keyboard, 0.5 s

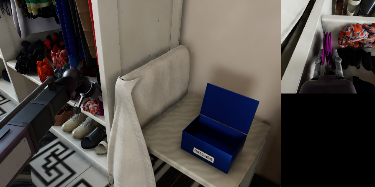R -159 596 837, 48 81 34, -75 17 64, 19. Camera 1118, 0 55 84, 100 1 0

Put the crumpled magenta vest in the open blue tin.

> a35 s31 x9
